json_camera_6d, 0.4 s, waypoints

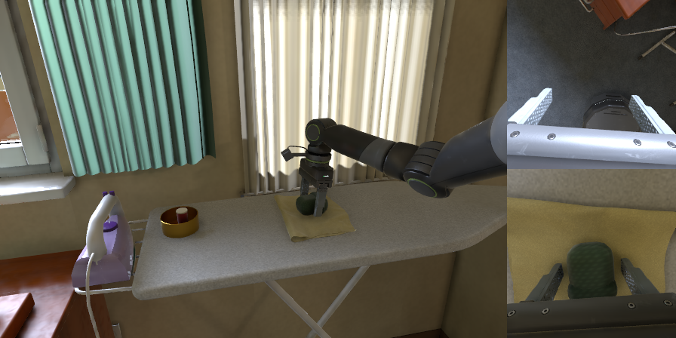R 159 100 936, -8 94 32, -28 -33 90, 82. L -348 339 405, 5 93 36, 57 -32 75, 110. Camera 1342, -5 -93 -36
{"right": {"position": [0.159, 0.100, 0.936], "rotation": [-0.956, 0.013, -0.292, -0.280, -0.329, 0.902], "gripper": 0.082}, "left": {"position": [-0.348, 0.339, 0.405], "rotation": [-0.817, -0.171, 0.550, 0.574, -0.318, 0.754], "gripper": 0.110}}

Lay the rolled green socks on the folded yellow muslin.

{"right": {"position": [0.163, 0.042, 0.916], "rotation": [-0.956, 0.014, -0.292, -0.280, -0.330, 0.901], "gripper": 0.082}, "left": {"position": [-0.347, 0.339, 0.405], "rotation": [-0.817, -0.172, 0.550, 0.574, -0.319, 0.754], "gripper": 0.110}}
